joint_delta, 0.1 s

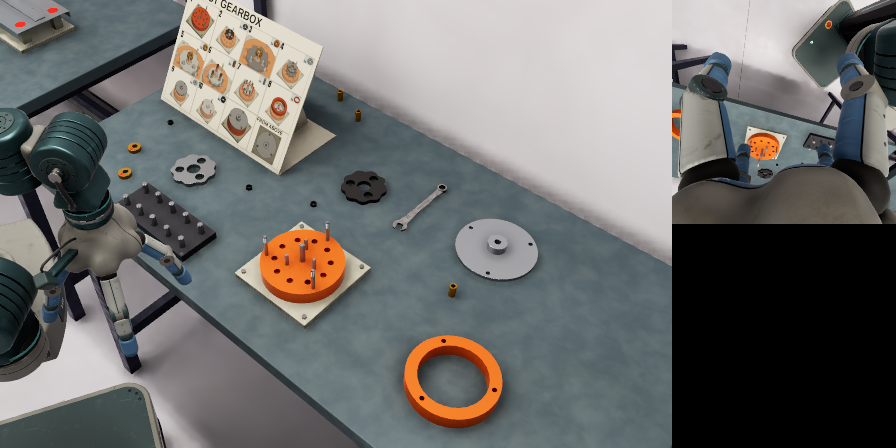R joints 75 -48 -24 109 0 95 -117, 291 -254 1158, 0 0 -100, 0 100 0, 160, tips 0 -93 158, 93 0 158, 0 93 158, -93 0 158. Torso joints 591. Base. Camera 347 -962 1966, 25 65 -72, 93 -36 0

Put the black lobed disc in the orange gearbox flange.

R499501500500497500503500 B527501565
